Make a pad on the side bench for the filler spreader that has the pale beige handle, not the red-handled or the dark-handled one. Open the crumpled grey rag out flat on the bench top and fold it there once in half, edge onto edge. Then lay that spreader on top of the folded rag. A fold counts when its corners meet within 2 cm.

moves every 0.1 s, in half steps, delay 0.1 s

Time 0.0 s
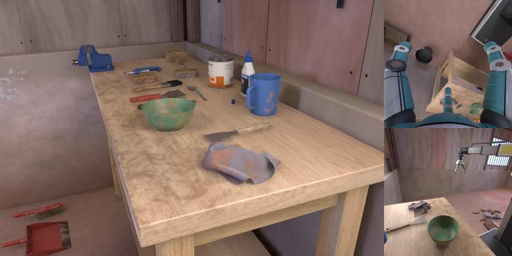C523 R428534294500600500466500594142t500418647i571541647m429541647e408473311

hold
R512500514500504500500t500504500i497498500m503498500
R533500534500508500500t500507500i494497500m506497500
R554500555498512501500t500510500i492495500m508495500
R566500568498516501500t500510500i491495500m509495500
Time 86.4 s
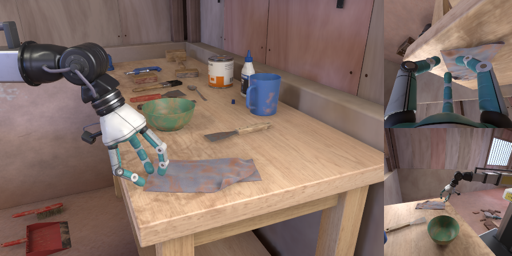C523 R477586392535593494568479570035t500474646i522513647m478513647e430528398

R504520500502502536500
R503516501502502536500
R504512500502500536500
R504506500501500534500
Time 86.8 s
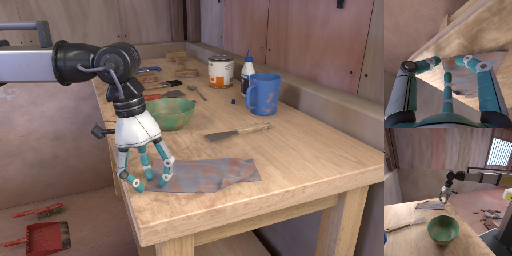C523 R477589392510599495571496570035t500474646i522513647m478513647e445528397

R504502500500500528500
R502500499500500521500
hold
Ri502500500
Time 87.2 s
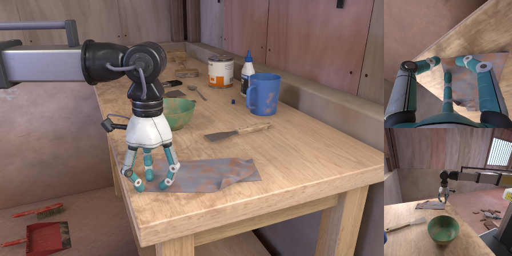C523 R477590392495600495571507570035t500474646i522513647m478513647e455528396

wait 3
Ri500499500
R500502500i499500500
hold
hold
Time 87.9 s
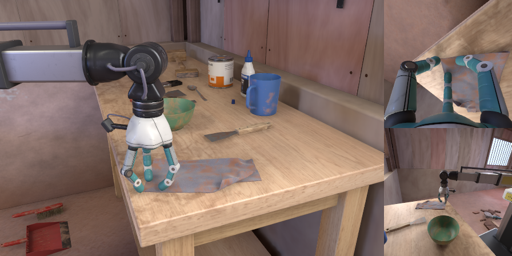C523 R477590392495600495571507570035t500474646i522513646m478513647e454529396

hold
Rt500502500i498499500m503499500
Rt500504500i497498500m505498500
Rt500504500i497498500
Rt500504500i497498500m504498500
Rt500504500i497498500m504498500
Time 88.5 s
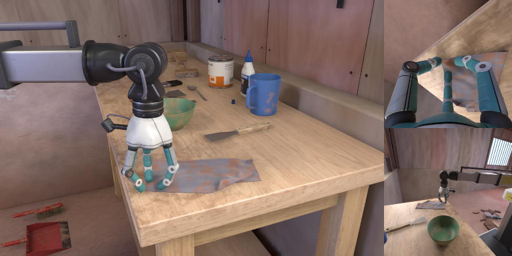C523 R477590392495600495571507570028t500478646i519511646m482511646e454529396

Rt500504500i497498500m504498500
Rt500504500i497498500m504498500
Rt500504500i497498500m504498500
Rt500504500i497498500m504498500
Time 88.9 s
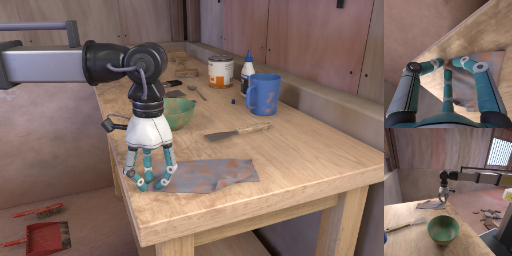C523 R477590392495600495571507570018t500483646i516509646m486508646e454529396

Rt500504500i497498500m504497500
Rt500504500i497498500m504497500
Rt500504500i497498500m504497500
Rt500504500i496498500m505497500
